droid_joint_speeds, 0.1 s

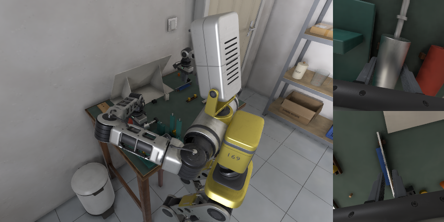R joints 99 76 -104 73 94 -86 -75, 428 -541 74, 0 0 -100, 95 -32 -1, 17. L joints 99 13 -110 91 -81 72 -34, 433 9 41, 0 0 -100, 95 -32 0, 49. Torso joints 338. Base. Camera -56 574 805, 37 -66 -65, -86 -50 2

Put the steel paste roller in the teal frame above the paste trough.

[0.00, -0.01, 0.00, -0.01, 0.00, 0.00, 0.00, 0.84, 0.39, 0.11, 0.31, 0.13, 0.34, 0.40, 0.00, 0.64, 0.001, 0.000, 0.000, 0.00]
